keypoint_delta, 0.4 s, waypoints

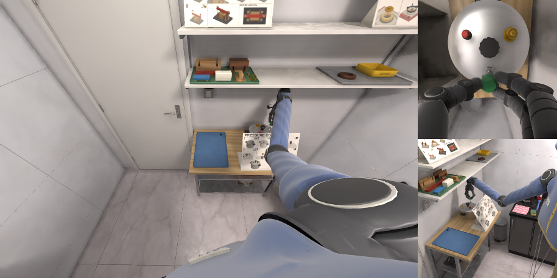R 526 714 926, 0 100 1, 14 -1 99, 18, tips 0 -20 175, 15 21 177, -15 19 177. Base. Head -26 44. Camera 951, 0 70 71, 100 0 0

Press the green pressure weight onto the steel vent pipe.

R499506502503501516499501487t500517493i500484494m500486495 B500500500 E501500
